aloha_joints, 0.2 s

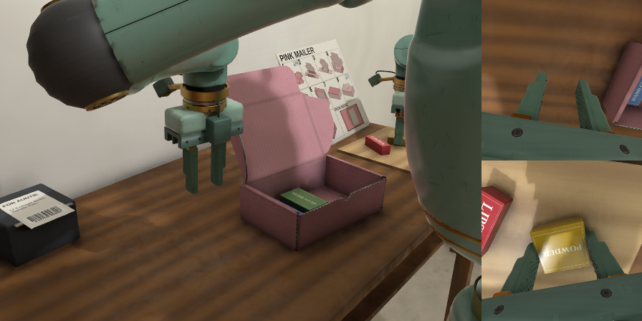R joints 55 27 -53 47 81 -91 3, 557 -325 26, 0 0 -100, 59 -81 0, 55. L joints 31 70 -49 126 92 -101 92, 335 326 135, 4 2 -100, 17 -99 -1, 36. Torso joints 390. Base. Camera -317 619 463, 81 -44 -38, -48 -88 0
[0.549, 1.215, -0.862, 2.207, 1.600, -1.763, 1.601, 0.33, 0.953, 0.470, -0.927, 0.817, 1.418, -1.596, 0.058, 0.50, 0.390, 0.000, 0.000, 0.000]

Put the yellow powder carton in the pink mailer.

[0.548, 1.216, -0.862, 2.208, 1.599, -1.762, 1.602, 0.33, 0.952, 0.498, -0.922, 0.892, 1.442, -1.649, 0.114, 0.45, 0.390, 0.000, 0.000, 0.000]
